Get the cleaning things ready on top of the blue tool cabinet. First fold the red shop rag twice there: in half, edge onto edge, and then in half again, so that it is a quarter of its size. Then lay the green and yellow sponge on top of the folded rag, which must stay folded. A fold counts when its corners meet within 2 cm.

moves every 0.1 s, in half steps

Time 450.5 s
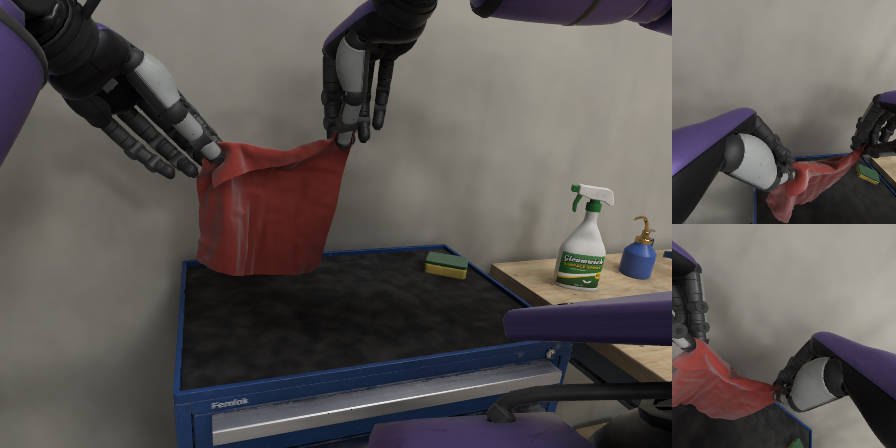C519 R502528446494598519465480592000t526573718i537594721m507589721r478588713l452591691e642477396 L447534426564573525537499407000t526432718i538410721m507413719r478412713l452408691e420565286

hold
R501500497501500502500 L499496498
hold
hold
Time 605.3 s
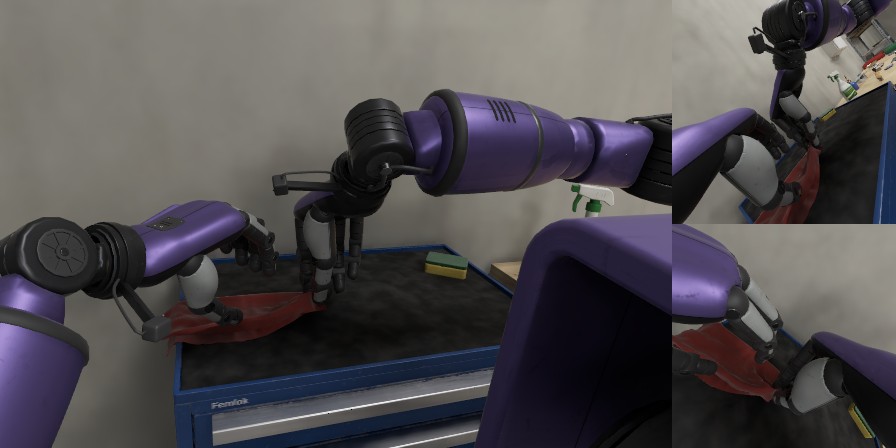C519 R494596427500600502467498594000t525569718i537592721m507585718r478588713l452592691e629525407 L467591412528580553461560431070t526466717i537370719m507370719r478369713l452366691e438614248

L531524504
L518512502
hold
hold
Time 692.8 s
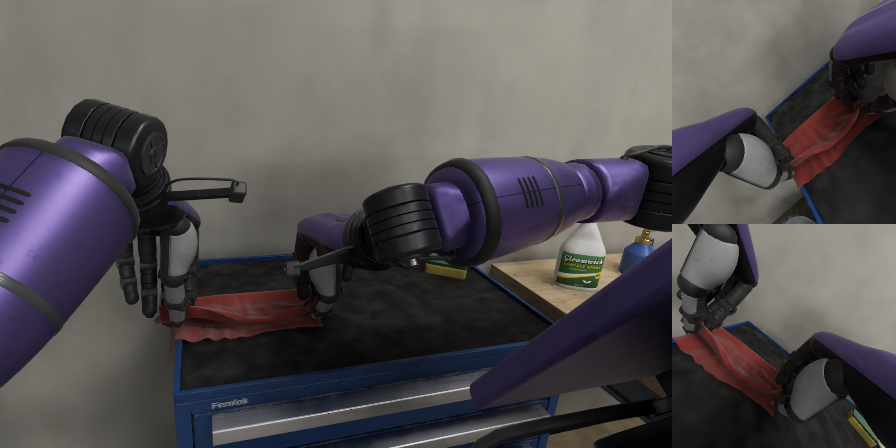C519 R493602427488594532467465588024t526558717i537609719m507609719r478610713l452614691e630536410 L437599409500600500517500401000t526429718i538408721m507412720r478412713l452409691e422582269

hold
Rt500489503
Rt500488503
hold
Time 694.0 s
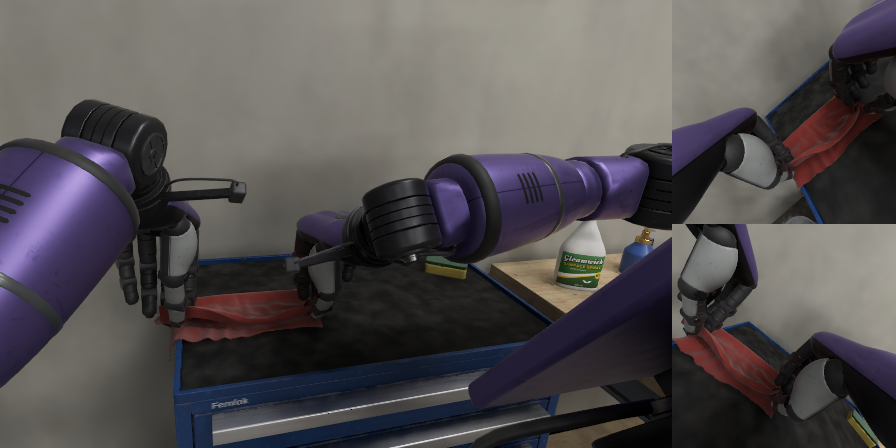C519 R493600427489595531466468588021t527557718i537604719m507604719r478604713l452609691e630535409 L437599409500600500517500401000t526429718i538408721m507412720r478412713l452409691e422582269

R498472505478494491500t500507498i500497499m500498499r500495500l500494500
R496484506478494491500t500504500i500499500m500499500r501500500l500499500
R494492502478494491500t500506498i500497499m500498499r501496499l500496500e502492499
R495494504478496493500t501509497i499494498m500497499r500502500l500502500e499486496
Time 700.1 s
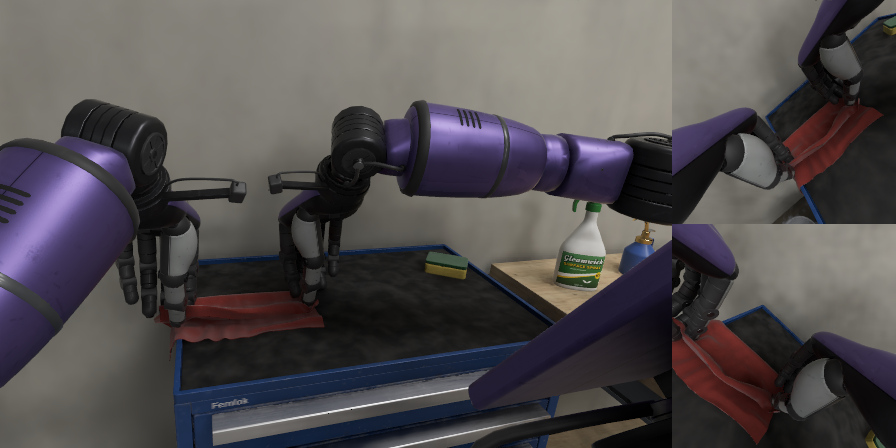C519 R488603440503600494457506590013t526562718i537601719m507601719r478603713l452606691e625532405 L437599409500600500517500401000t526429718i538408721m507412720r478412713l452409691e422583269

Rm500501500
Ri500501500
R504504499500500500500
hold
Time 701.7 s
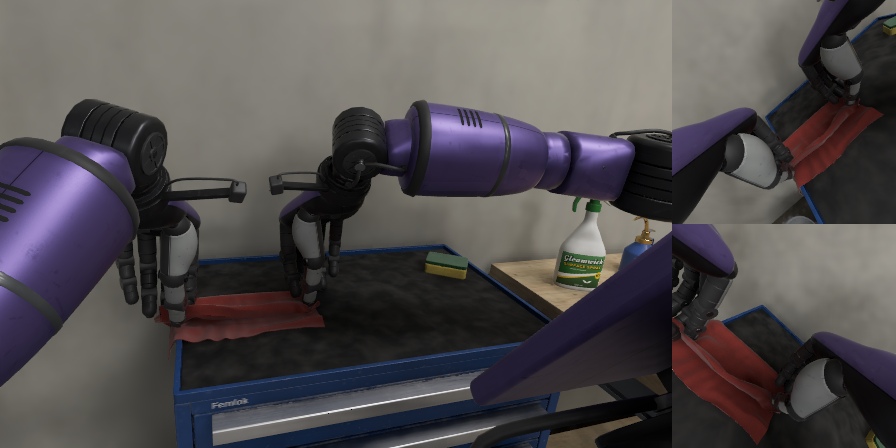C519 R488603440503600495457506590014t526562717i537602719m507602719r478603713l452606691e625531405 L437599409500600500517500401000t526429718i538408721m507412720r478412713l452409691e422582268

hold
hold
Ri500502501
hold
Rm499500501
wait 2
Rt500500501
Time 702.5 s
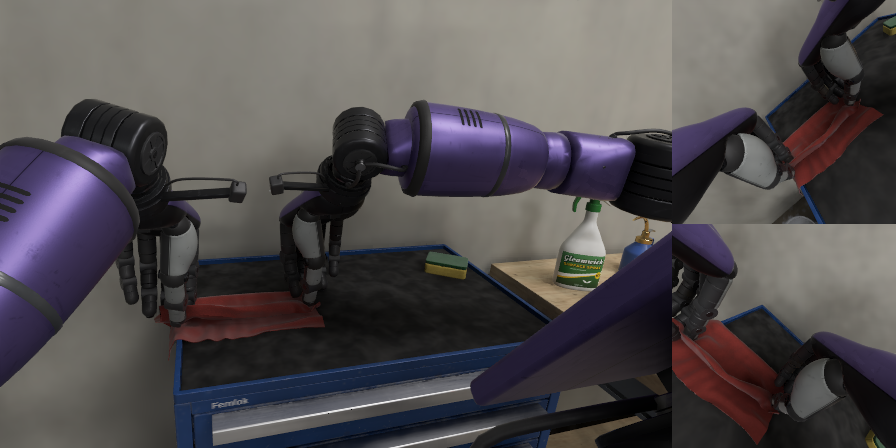C519 R488603440503600495457506590014t526561717i537602719m507602719r478603713l452606691e625531405 L437599409500600500517500401000t526429718i538408721m507412720r478412713l452409691e422582268

hold
Ri500503501
Rm500501500
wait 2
Rt500499499
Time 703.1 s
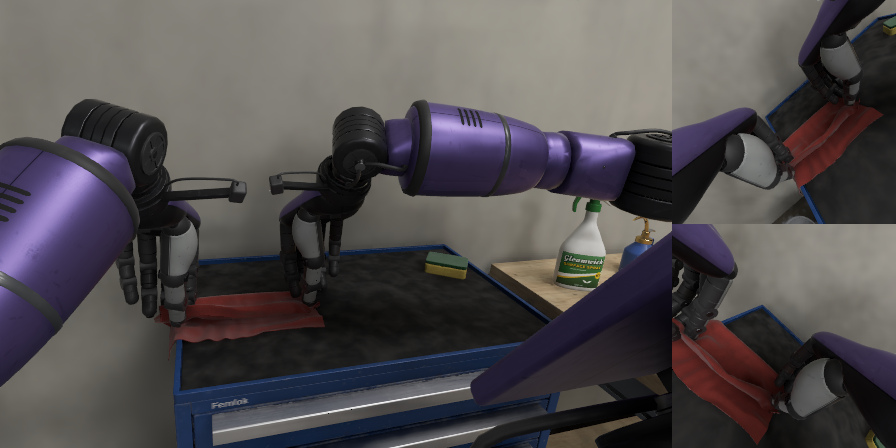C519 R488603440503600495457506590014t526562718i537602720m507602719r478603713l452606691e625531405 L437599409500600500517500401000t526429718i538408721m507412720r478412713l452409691e422582268

R501504497
hold
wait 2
Rm501501500
hold
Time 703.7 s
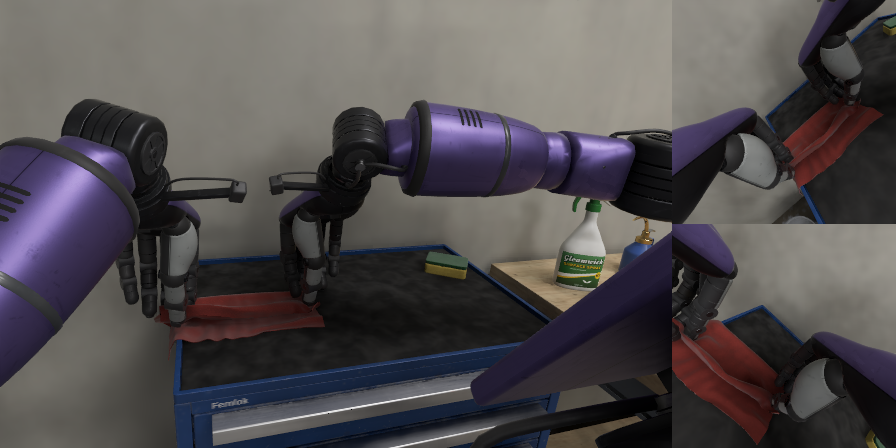C519 R488603440503600495457506590015t526561717i537602719m508603719r478603713l452606691e625531405 L437599409500600500517500401000t526429718i538408721m507412720r478412713l452409691e422582268

hold
Rt500500501
Ri500501500r500496500l500496500
Rt500504499i500497499m499499500r500494500l500494500
Rt501505498i500496499m499498499r500494500l500494500
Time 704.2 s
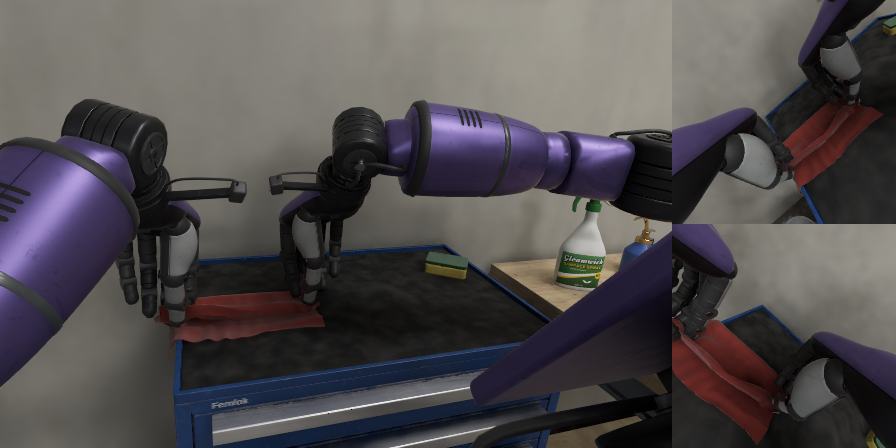C519 R488603440503600495457506590012t526563717i537600719m507602719r478599713l452602691e625531405 L437599409500600500517500401000t526429718i538408721m507412720r478412713l452409691e422582268

hold
R502502495t500501500i500499500m500499500l500499500
R504502492t500493501i500507501m500506501r499507501l500507501
R505502490503500501500t499482501i500517501m500515501r500518500l500518501
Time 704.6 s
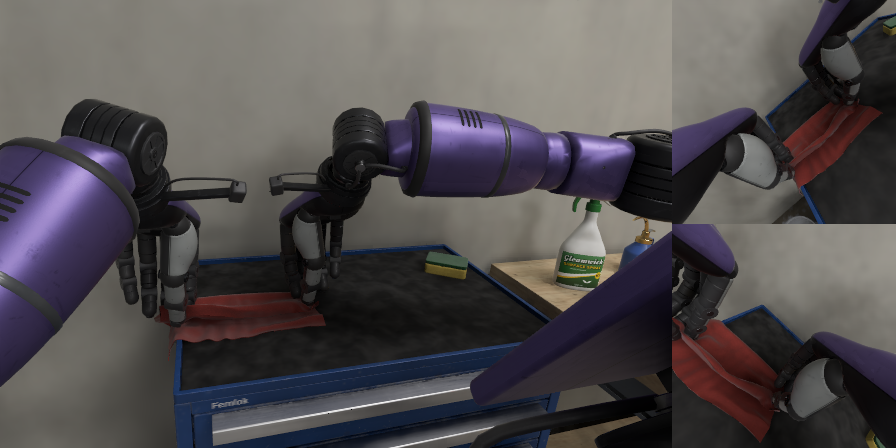C519 R488604439502600495457505590013t527563717i537600719m507603719r478601713l452604692e625531405 L437599409500600500517500401000t526429718i538408721m507412720r478412713l452409691e422582268

R505504490t500477501i500517500m500520500r500524500l498522500
R505504490503500501500t500480501i500521501m500518501r500517499l500517499
R505504490502500499500i500517501m500513501r500510500l501510499
R505504490502500499500t500497500i500515501m500509501
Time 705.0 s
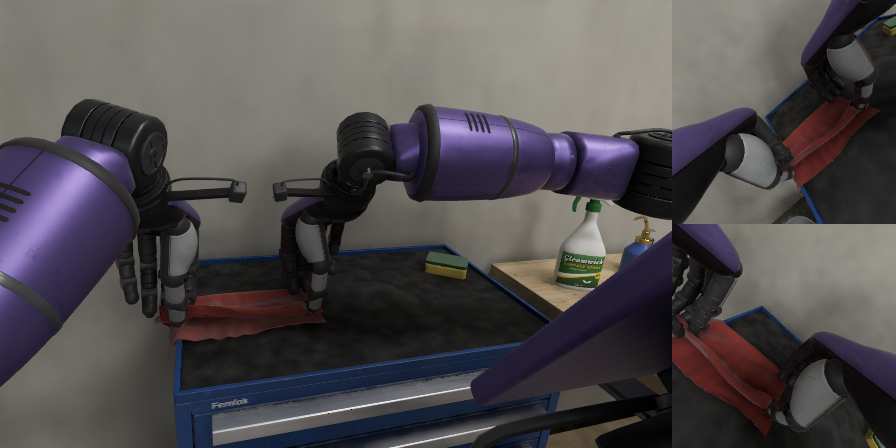C519 R489604438501600498457502590053t526541718i537620719m507622719r478621713l451625691e627530407 L437599409500600500517500401000t526429718i538408721m507412720r478412713l452409691e422582268

R505504490i500510501
R505504492
R504504492t500503500m500503500r500499500l500499500
R503504490t500509499i500497500m500499500
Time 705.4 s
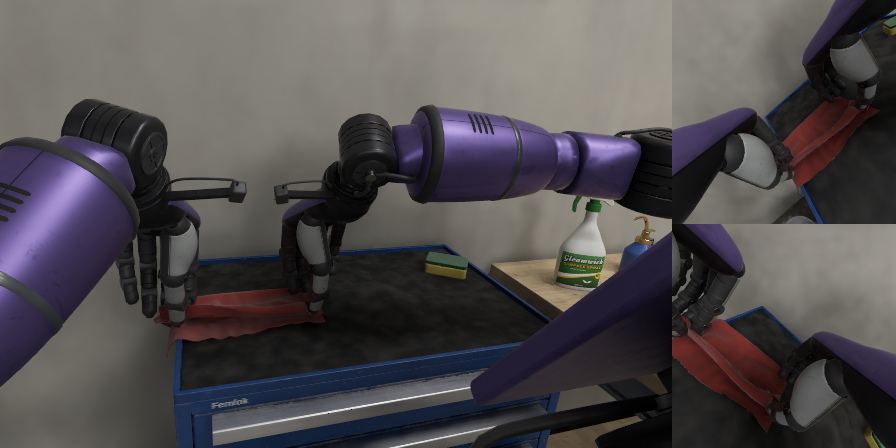C519 R489604437501600499457501590058t526543717i536628719m507628719r478623713l452626691e628530407 L437599409500600500517500401000t526429718i538408721m507412720r478412713l452409691e422582268

R505504490499500498500t501516497i500492499m500495499
R507504489t502521495i500487498m500493499
R505504490t501514496m500494499r500499500l500499500
R505502492t500504500i500496500m500497500r500497500l500498500
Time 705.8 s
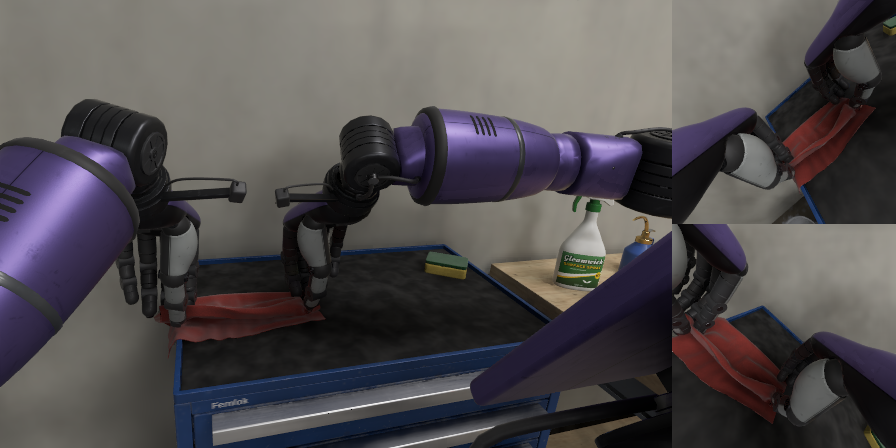C519 R490604435501600500457501590028t528564713i536616718m507620718r478622713l452625691e628530408 L437599409500600500517500401000t526429718i538408721m507412720r478412713l452409691e422582268

Rt499495503i500501501r500496500l500497500
Rt499492503i500502501m500500501l500496500
R502502495t499494502m500499501r500497500l500496500
Rt500495502r500497500l500497500
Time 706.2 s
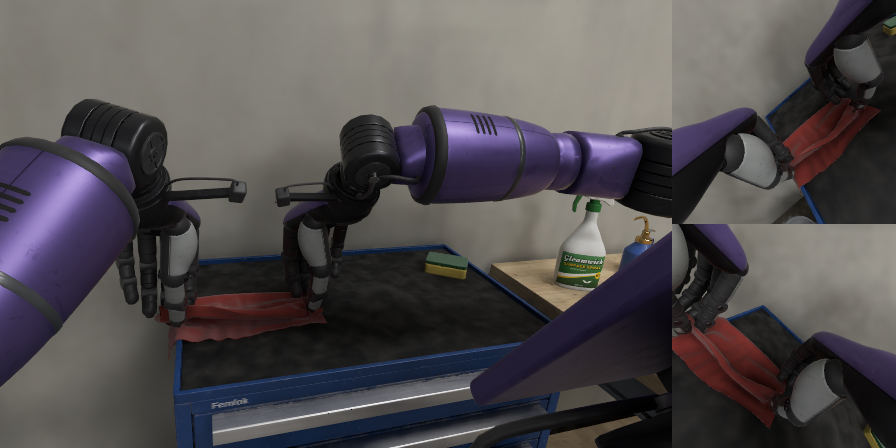C519 R490604435501600499457501590036t527556716i536617718m507619718r478617713l452620691e628530408 L437599409500600500517500401000t526429718i538408721m507412720r478412713l452409691e422582268

Rt500496501i500502501
Rt500497501l500499500
Rr500499500l500498500
Rt500498501
hold
Rr500499500
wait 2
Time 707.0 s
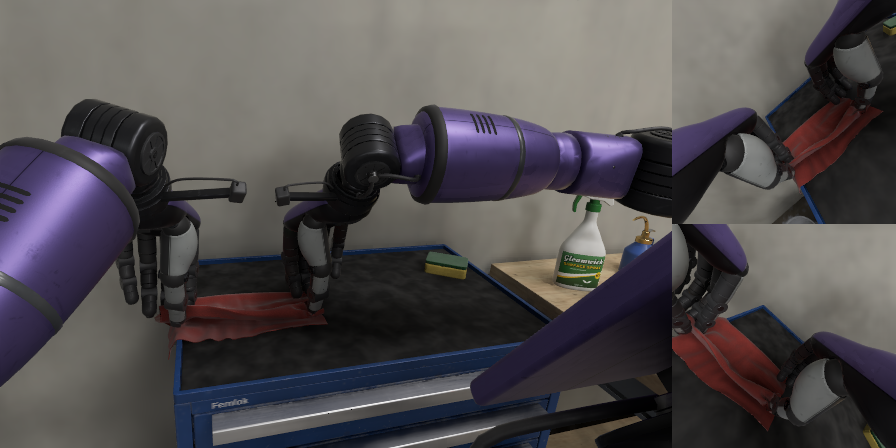C519 R490604435501600499457501590039t527553717i536617719m507619719r478614713l452618691e628530408 L437599409500600500517500401000t526429718i538408721m507412720r478412713l452409691e422582268

hold
hold
hold
hold
Rt500498500
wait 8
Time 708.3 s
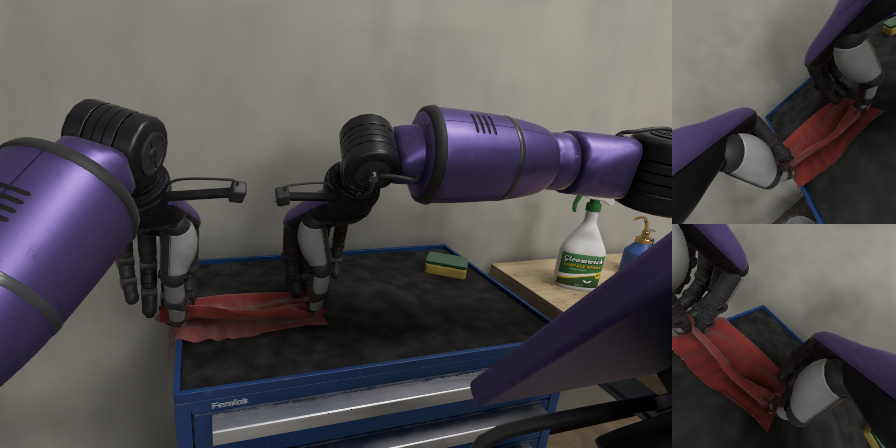C519 R490604435501600499457501590040t526552717i536617719m507619719r478614713l452618691e628530408 L437599409500600500517500401000t526429718i538408721m507412720r478412713l452409691e422582268

hold
hold
hold
hold
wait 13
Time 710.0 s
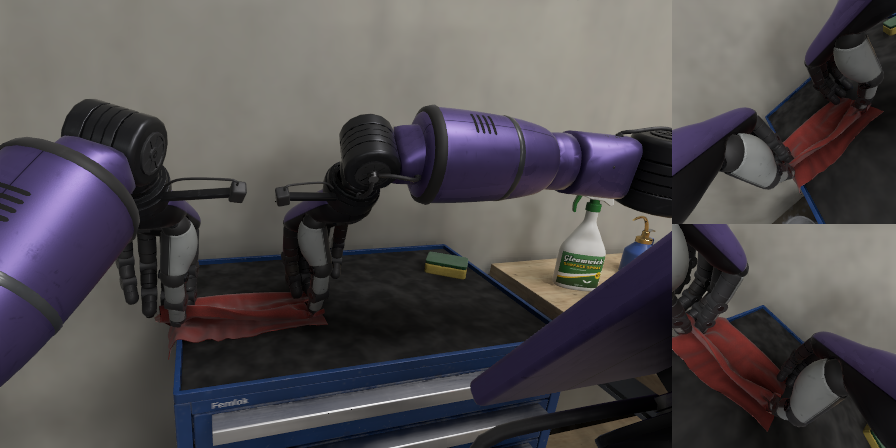C519 R490604435501600499457501590040t526552717i536617719m507619719r478614713l452618691e628530408 L437599409500600500517500401000t526429718i538408721m507412720r478412713l452409691e422582268

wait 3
R502504495
R504504492497500499500t500493501i500506501m500504501r500505500l500505500
R505502490t500483501i500513501m500511501r500515500l500515500
R505504490t500478500i500517500m500516500r500515500l500520500
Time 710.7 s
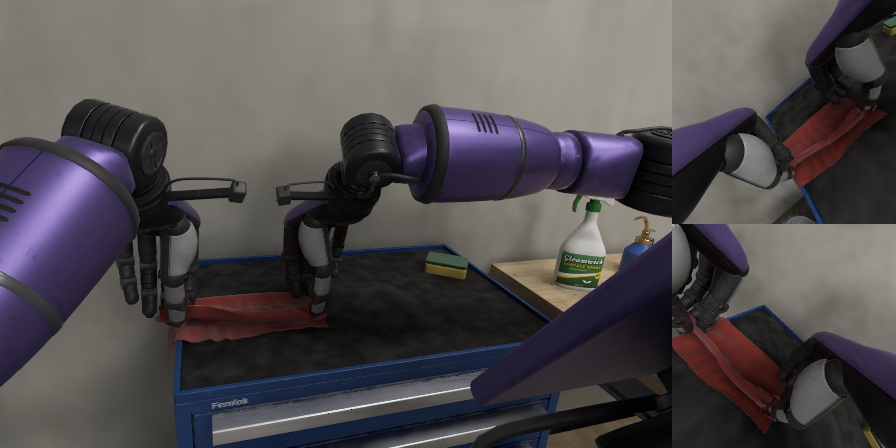C519 R491604434501600499457502590050t526545718i536622719m507622719r478620713l452624691e629530408 L437599409500600500517500401000t526429718i538408721m507412720r478412713l452409691e422582268

R505504490t500481499i500516500m500515500r500516500l500517500
R505504492t500487499i500512500m500511500r500510500
R504504492t500491499i501508500m500508500
R503504490t500499500i501506500
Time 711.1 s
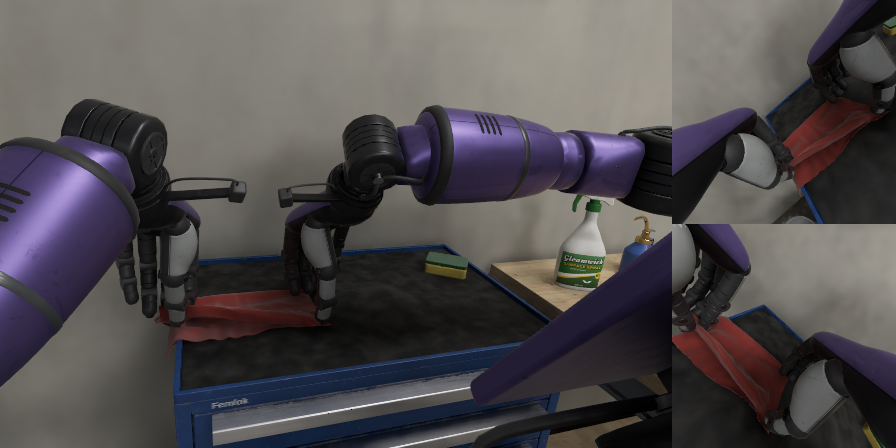C519 R491604433501600499457501590088t526524717i537638719m507639718r478636713l452641691e629529409 L437599409500600500517500401000t526429718i538408721m507412720r478412713l452409691e422582268

R505504490t500502501m500503501
R505502490t500507501i500499501m500501501r500497500l500497500
Rt501512499i500494500m500497500
R501504496497500499500t501518498i499489500m500494500
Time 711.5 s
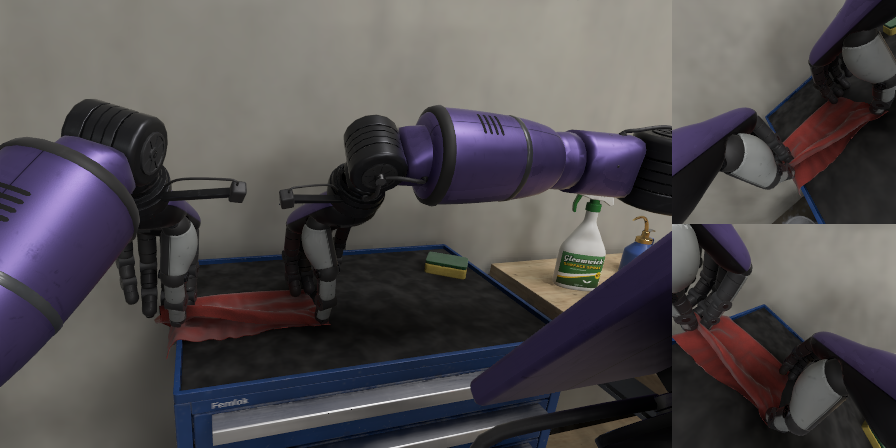C519 R492604432501600499457501590078t527534717i537637719m507639719r478634713l452638691e630529409 L437599409500600500517500401000t526429718i538408721m507412720r478412713l452409691e422582268

R501504496t501518498i499489499m500493500l500498500
Rt500509499m500495500r500497500l500496500
Rt500501500i500495500m500495500r500494500l500494500
Rt499497501m500496500r500493500l500494500
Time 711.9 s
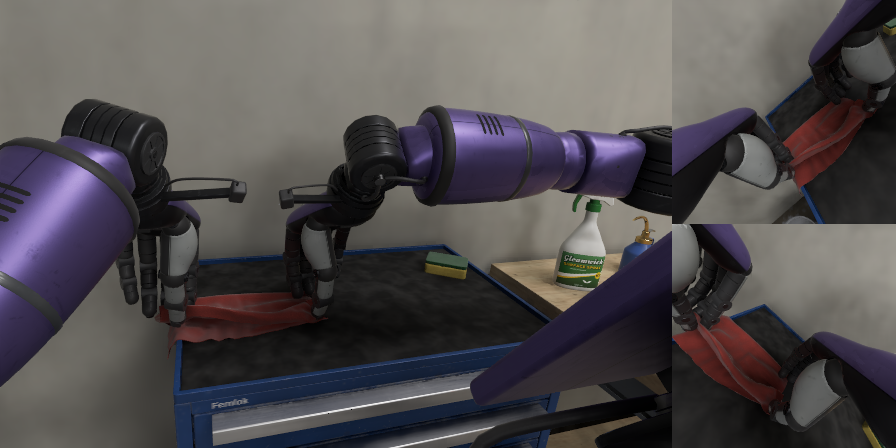C519 R492604432501600499457501590058t527545716i536628719m507632718r478630713l452633691e630529409 L437599409500600500517500401000t526429718i538408721m507412720r478412713l452409691e422582268

Rt499496501i500499500r500495500l500495500
Rt499496501r500496500l500496500
Rm500499501
hold
Rt500498501
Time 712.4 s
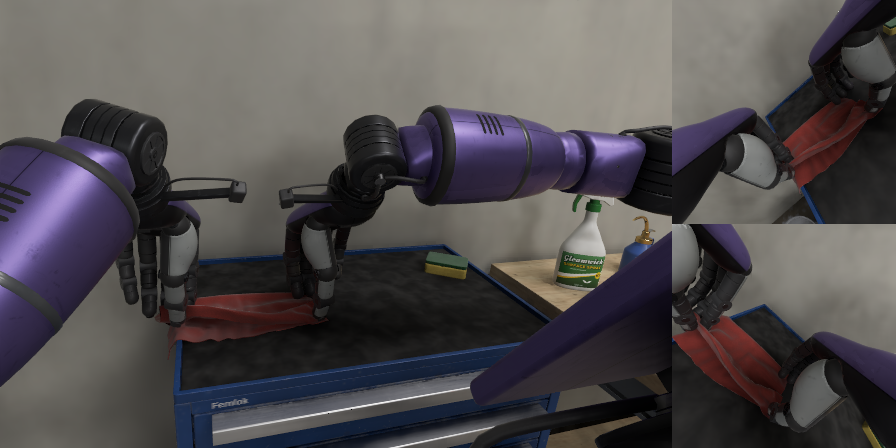C519 R492604432501600499457501590061t526541717i536627719m507629719r478624713l452628691e630529409 L437599409500600500517500401000t526429718i538408721m507412720r478412713l452409691e422582268

Rr500499500l500499500
hold
Rl500499500
Rr500499500l500499500
Ri501500501
hold
Rm500499501
Ri500499500m500499500l500499500
Rr500499500
Rm500499500
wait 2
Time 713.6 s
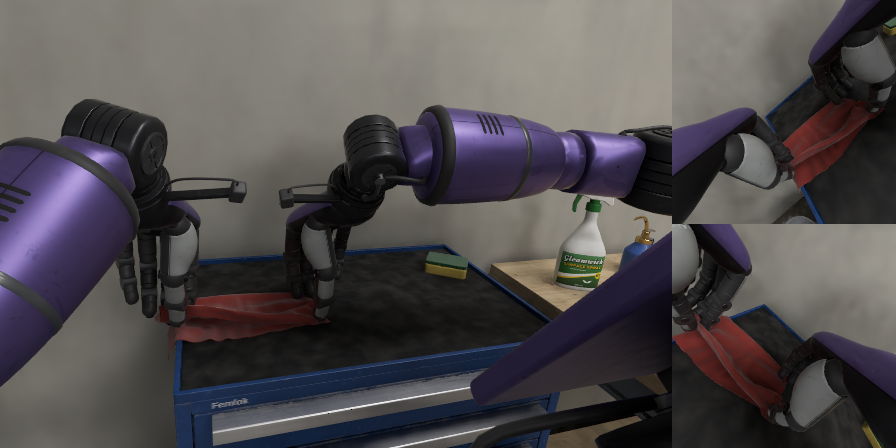C519 R492604432501600499457501590061t526540718i537627719m507628719r478622713l452625691e630529409 L437599409500600500517500401000t526429718i538408721m507412720r478412713l452409691e422582268

hold
Rl500499500
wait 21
R501502497495500498500
R500498500492500496500r500501500l500501500
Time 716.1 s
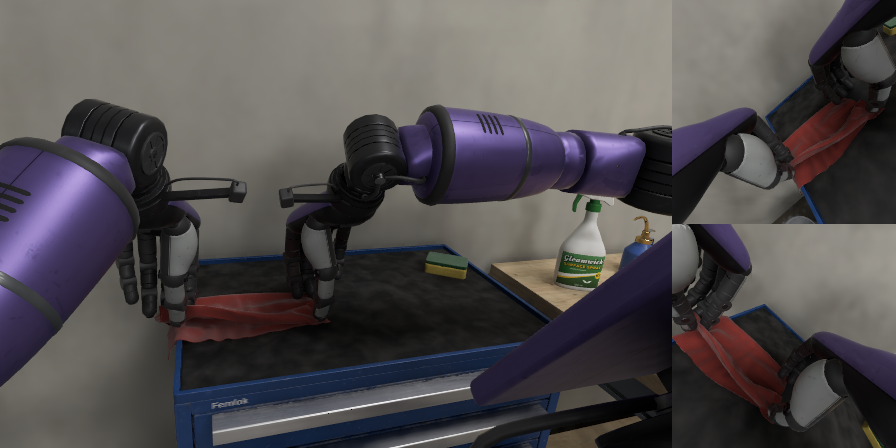C519 R492603432501600499457502590061t526540718i537627719m507627719r478622713l452625691e629529409 L437599409500600500517500401000t526429718i538408721m507412720r478412713l452409691e422582268

R498492501490500495500t500497500i500501500m500501500r500505500l500505500
R498484501490500495500t500495500i500503500m500503500r500508500l500508500
R499468498497500499500t500494500r500508500l500508500
R503452497508498504500i500502500
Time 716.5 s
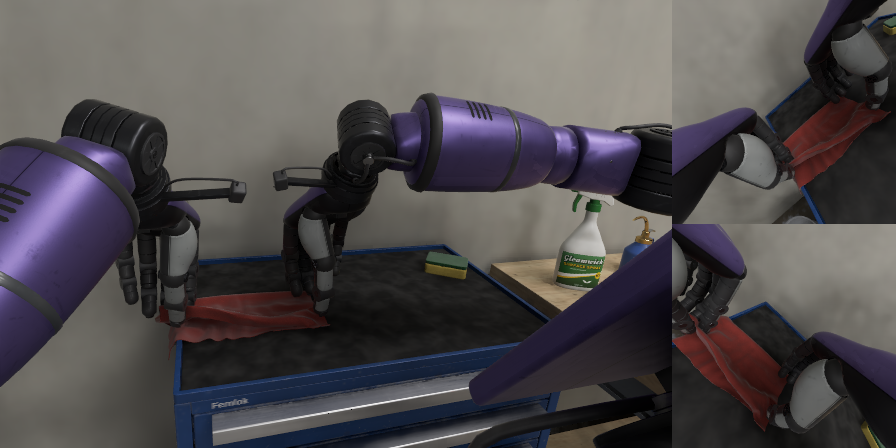C519 R491600433504600492457509590068t526535718i537629719m507630719r478629713l452633691e627528406 L437599409500600500517500401000t526429718i538408721m507412720r478412713l452409691e422582268

R513450495514492508500i500501500
R522460501517486511500
R528468507519482512500
R529470509519478512500e567506550
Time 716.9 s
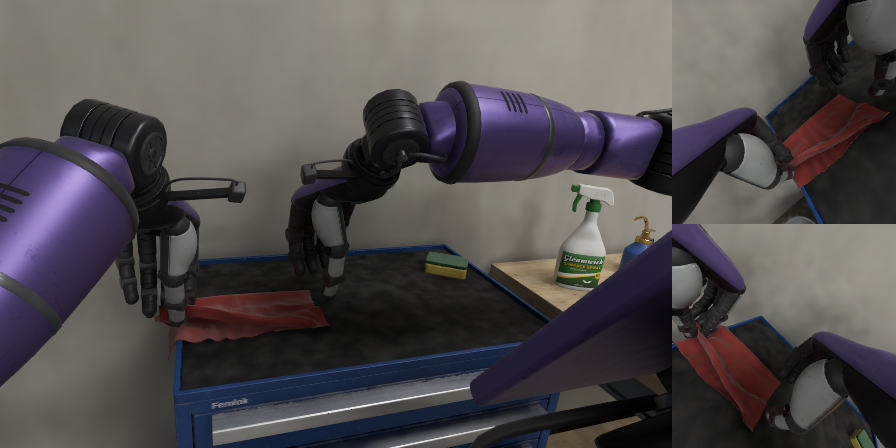C519 R494592434498600504451495587070t526533718i537630719m507630719r478631713l452635691e638522414 L437599409500600500517500401000t526429718i538408721m507412720r478412713l452409691e422582268

R528476507517476511500
R529486509515478512500
R527492516511476513500
R529500515507474514500
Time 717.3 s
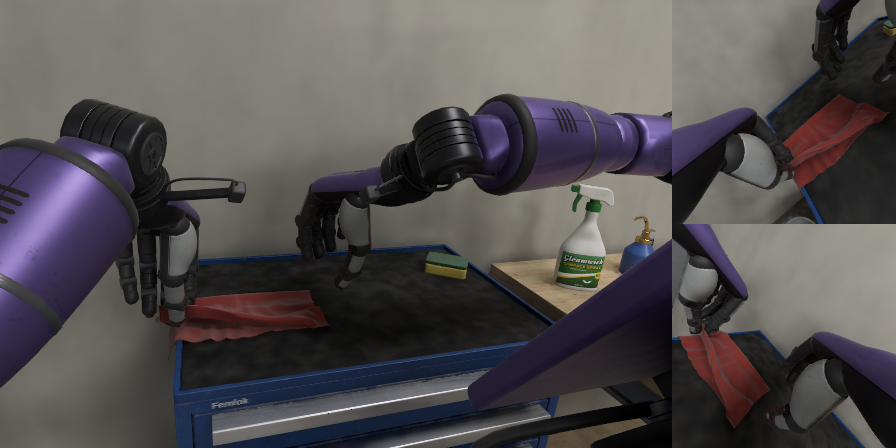C519 R499587437483597520437474573070t526533718i537630719m507630719r478631713l452635691e654522424 L437599409500600500517500401000t526429718i538408721m507412720r478412713l452409691e422583269

R528506518505472515500
R526506518505472515500
R527506520505472515500
R527506520506474517500
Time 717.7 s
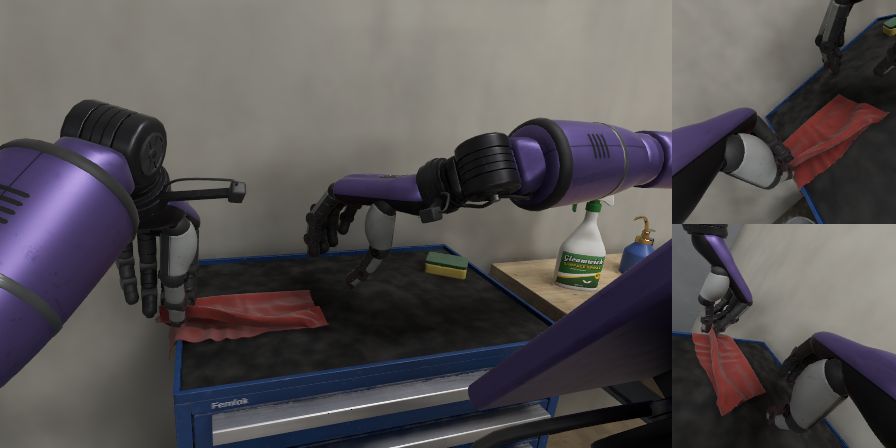C519 R503588442468592522427461556070t526533718i537630719m507630719r478631713l452635691e672529433 L437599409500600500517500401000t526429718i538408721m507412720r478412713l452409691e422583269

R525510523508474516500
R523514523508472516500
R522516524507472519500
R522518526507474519500
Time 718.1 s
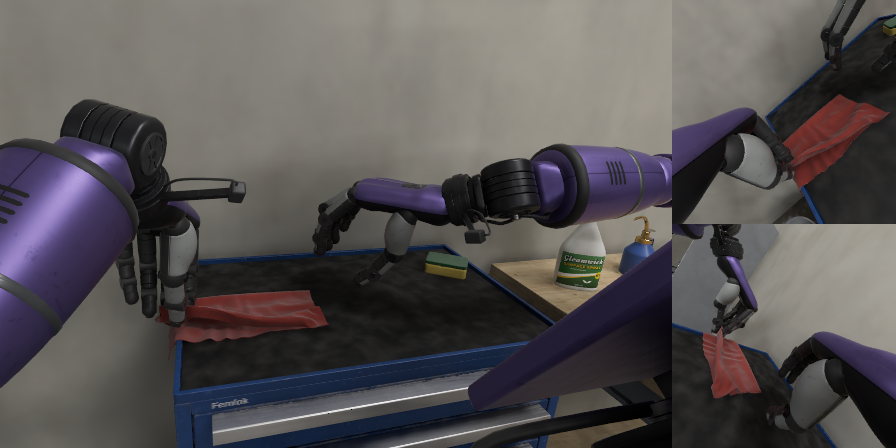C519 R507589447453586521422448536070t526533718i537630719m507630719r478631713l452635691e689539438 L437599409500600500517500401000t526429718i538408721m507412720r478412713l452409691e422583269

R522516524505478515500
R515514518505482513500
R510512511502488510500e526546501
R507510508500492506500e515542499
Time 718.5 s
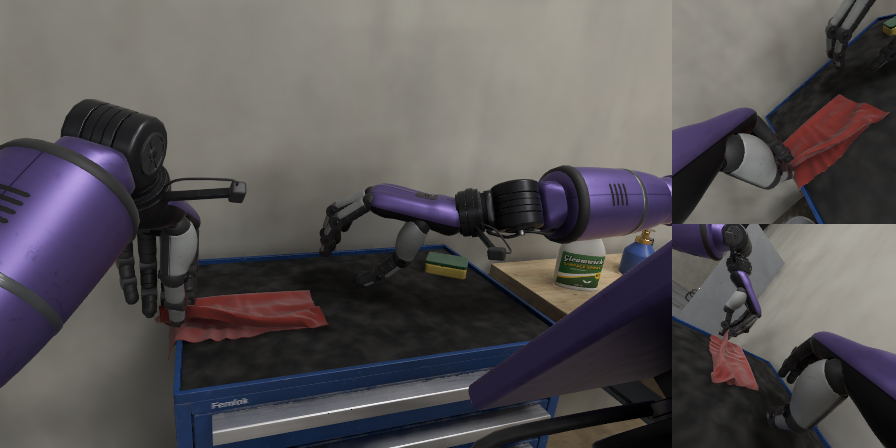C519 R510592451443580517423440522070t526533718i537630719m507630719r478631713l452635691e700548439 L437599409500600500517500401000t526429718i538408721m507412720r478412713l452409691e422583269

hold
R502502499501500502500
hold
hold
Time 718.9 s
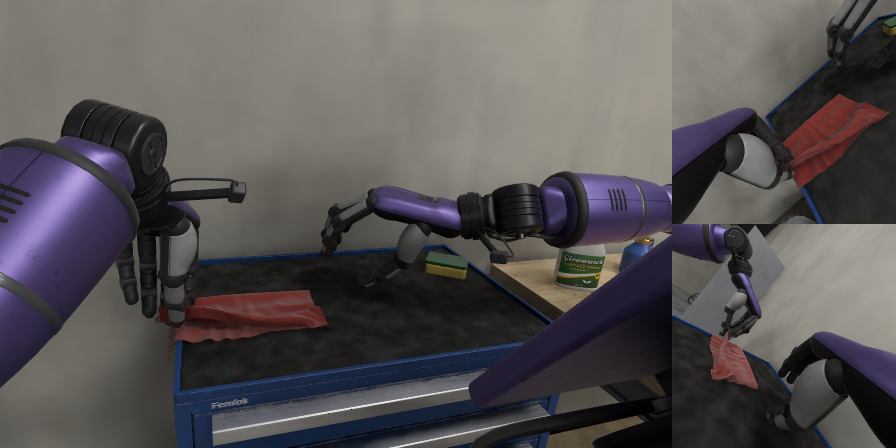C519 R510593452441579517424439521070t526533718i537630719m507630719r478631713l452635691e701552439 L437599409500600500517500401000t526429718i538408721m507412720r478412713l452409691e422582268

hold
hold
hold
hold
hold
R501498496
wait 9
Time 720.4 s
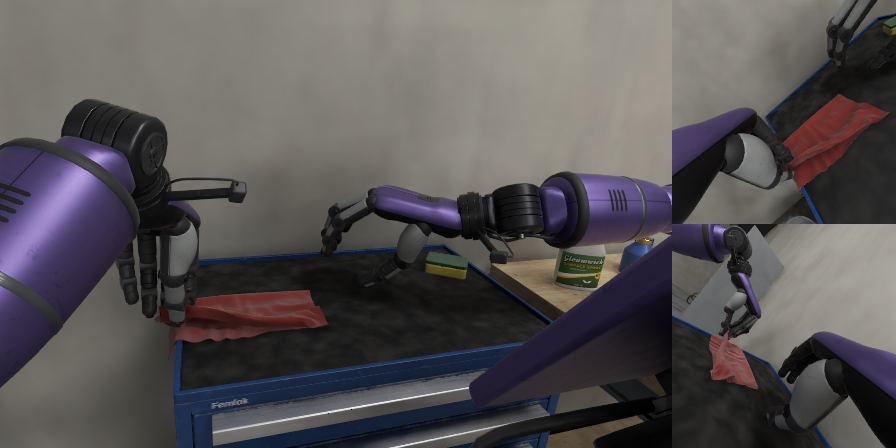C519 R510593452441579517424438521070t526533718i537630719m507630719r478631713l452635691e701552439 L437599409500600500517500401000t526429718i538408721m507412720r478412713l452409691e422582268

hold
hold
hold
hold
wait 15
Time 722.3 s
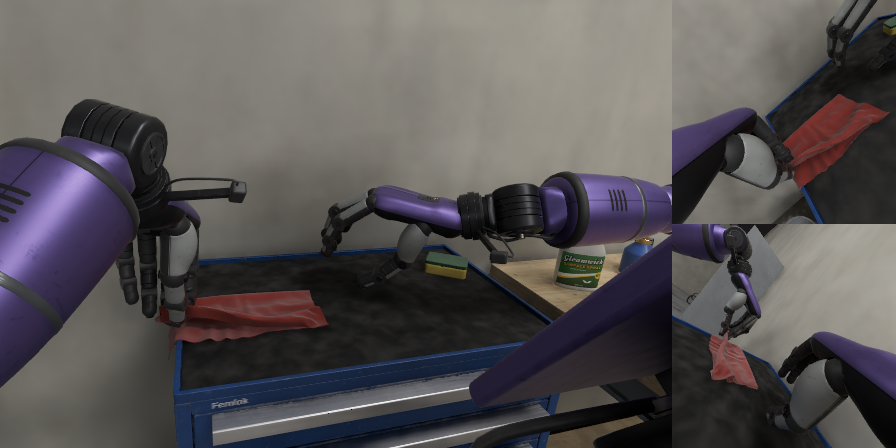C519 R510593452441579517424438521070t526533718i537630719m507630719r478631713l452635691e701552439 L437599409500600500517500401000t526429718i538408721m507412720r478412713l452409691e422582268

hold
hold
hold
hold
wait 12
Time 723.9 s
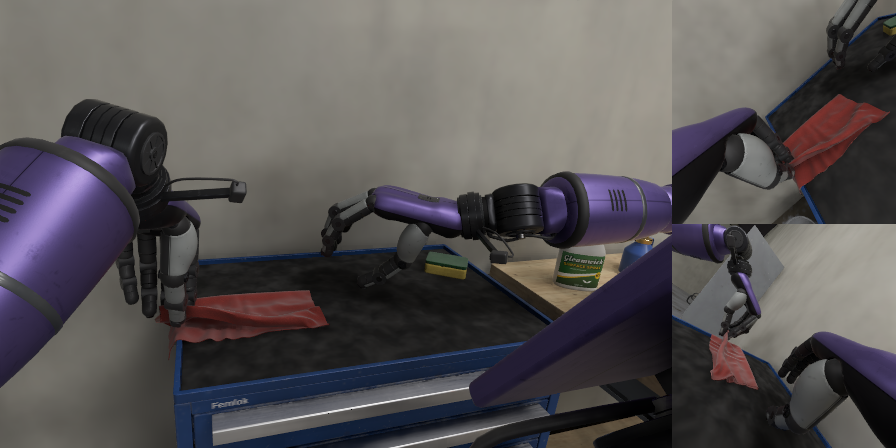C519 R510593452441579517424438521070t526533718i537630719m507630719r478631713l452635691e701552439 L437599409500600500517500401000t526429718i538408721m507412720r478412713l452409691e422582268

hold
hold
hold
hold
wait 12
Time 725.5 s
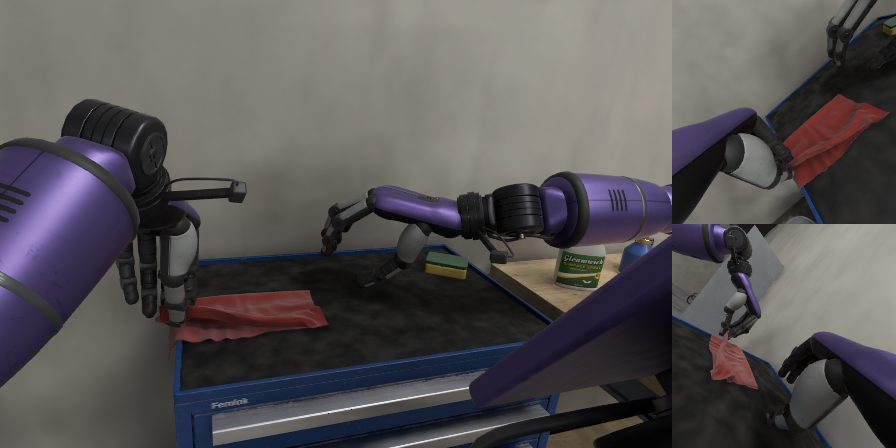C519 R510593452441579517424438521070t526533718i537630719m507630719r478631713l452635691e701552439 L437599409500600500517500401000t526429718i538408721m507412720r478412713l452409691e422582268

hold
hold
hold
hold
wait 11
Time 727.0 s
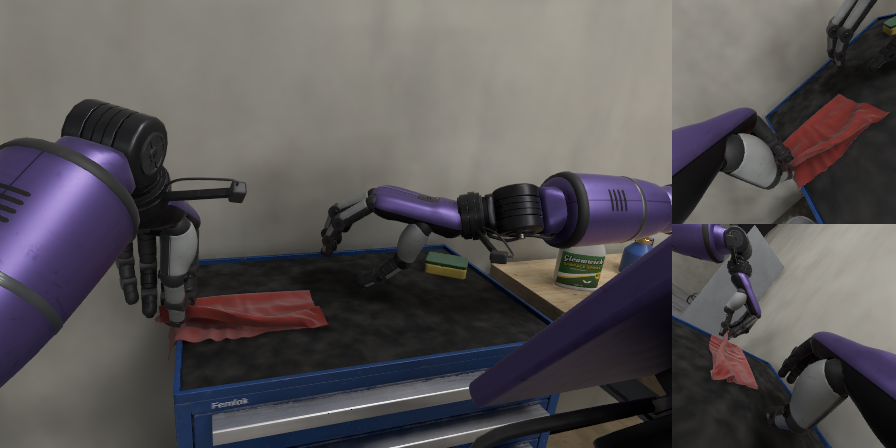C519 R510593452441579517424438521070t526533718i537630719m507630719r478631713l452635691e701552439 L437599409500600500517500401000t526429718i538408721m507412720r478412713l452409691e422582268

L499504498
L498508501t502480492i498511495m500502497r500495500l499495500
Lt501502498i499490501m500487500r500489500l497485501
L500500500t501520500i499478499m500474500r500471502l499478501
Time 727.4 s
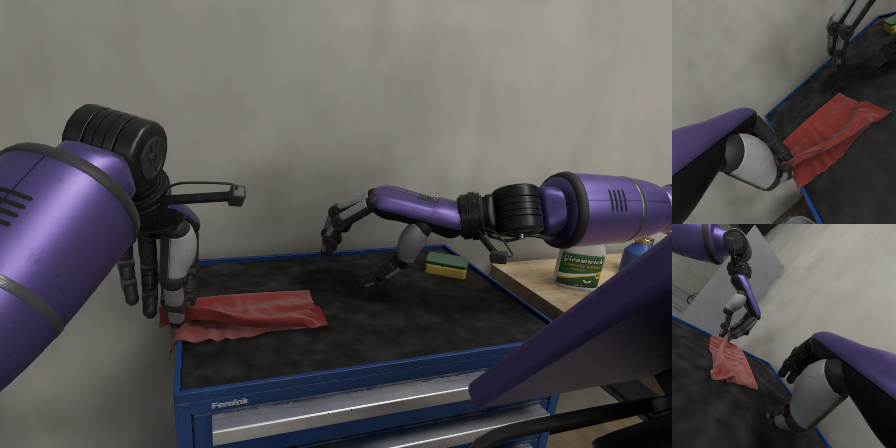C519 R510593452441579517424439521070t526533718i537630719m507630719r478631713l452635691e701552439 L437600409500600500517500401000t526428716i537404721m507405719r478404713l450399692e422583269

L500496500t502524501i499474499m501477500r501478500l501476500
L498498501t500525501i500480498m500485499r501488499l502484499
L499500503i500491499m500490500r500492499l501489499
L499500503t499505500
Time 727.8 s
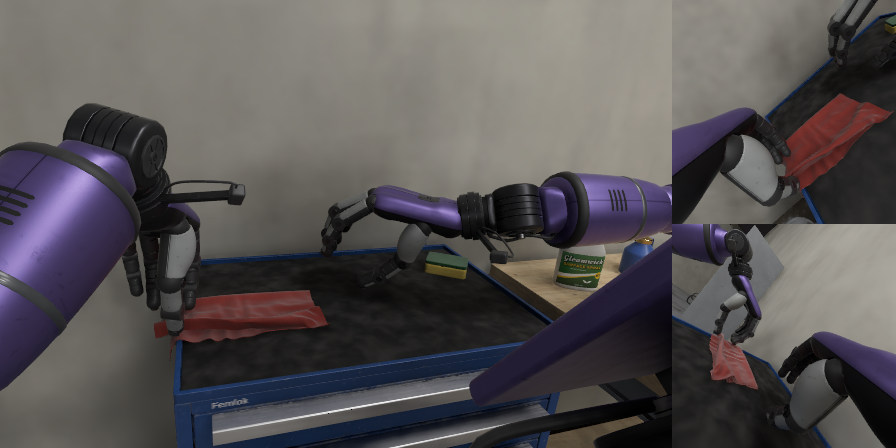C519 R510593452441579517424438521070t526533718i537630719m507630719r478631713l452635691e701552439 L437600410500600500517500401049t527456718i537380719m507382719r479383713l451377691e422583270

L499498503
L498498501m500499500
L498498501
L498496501
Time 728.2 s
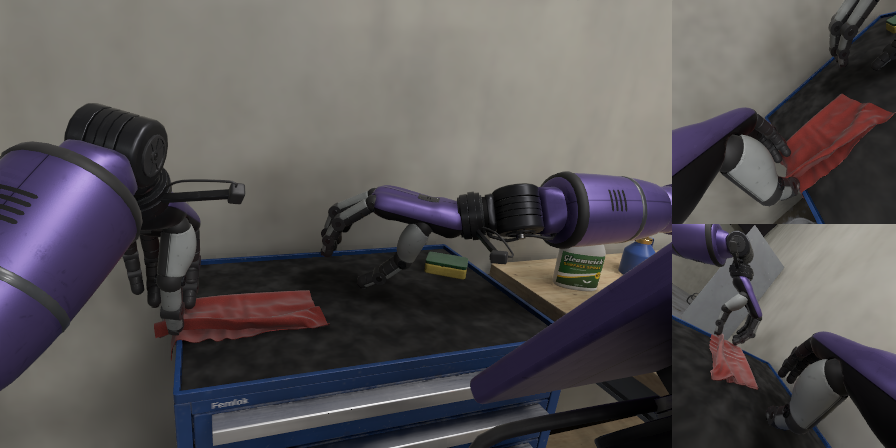C519 R510593452441579517424438521070t526533718i537630719m507630719r478631713l452635691e701552439 L436600411500600500517500401050t526456718i537380719m507380719r478379713l451376691e422583271

L499484498
L501472496
L503458497501498502500
L510454498500496500500
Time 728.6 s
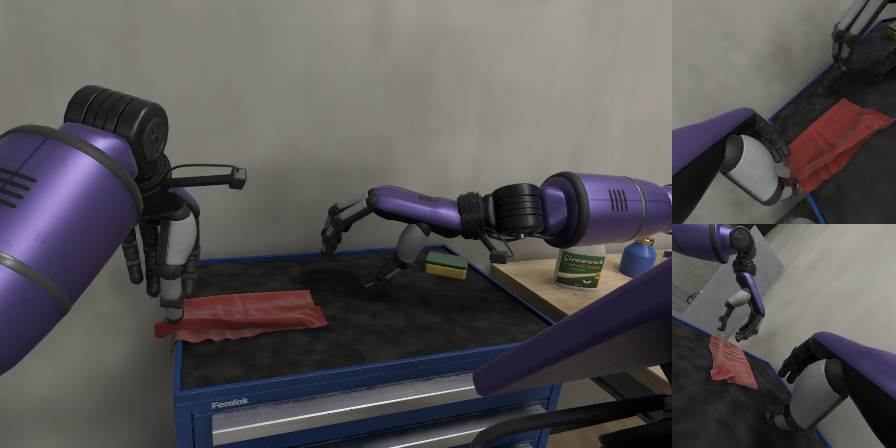C519 R510593451441579517424439521070t526533718i537630719m507630719r478631713l452635691e701552439 L436595411500600500517500401050t526456718i537380719m507380719r478379713l451376691e422582273

L534458507500492500500
L561474514500492500500
L583492519501492502500
L590506520503492501500
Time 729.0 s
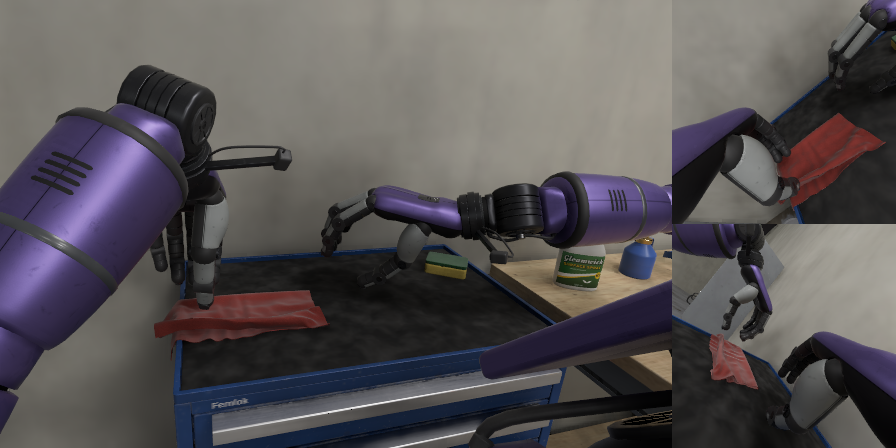C519 R510593452441579517424439521070t526533718i537630719m507630719r478631713l452635691e701552439 L450590415499600501525501403050t526456718i537380719m507380719r478379713l451375691e423583283

L579518518503494501500
L559524515502496499500
L539524509501498497500
L525520504
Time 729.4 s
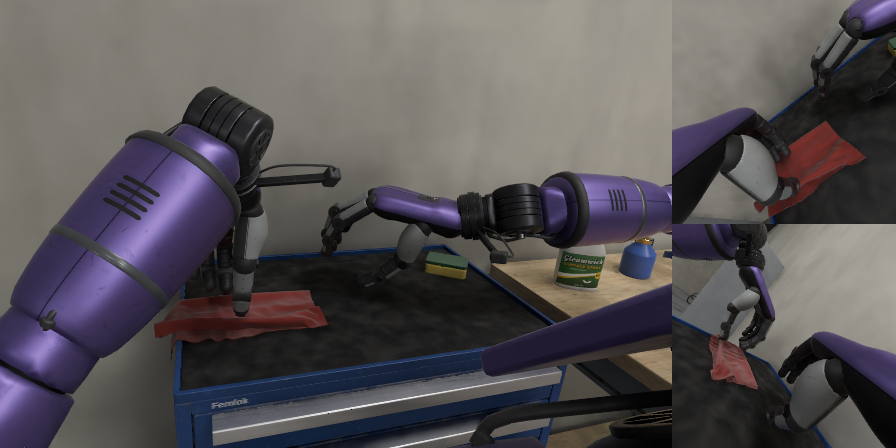C519 R510593452441579517424439521070t526533718i537630719m507630719r478631713l452635691e701552439 L461595418498600502529503404050t526456718i537380719m507380719r478379713l451375691e427587291

L513508500
L506500498
hold
hold
